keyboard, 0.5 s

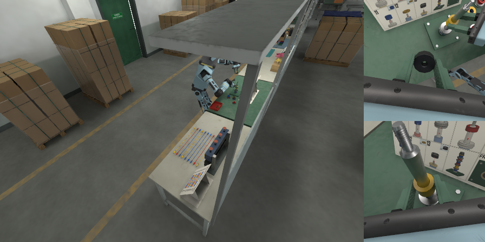R 770 1325 2096, 84 54 7, 9 0 -100, 36. L 795 1188 2288, 17 88 -45, -94 0 -35, 38. Base. Camera 2272, -5 69 72, 100 7 0

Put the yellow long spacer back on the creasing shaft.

R> f28 s1 x10 L> x6
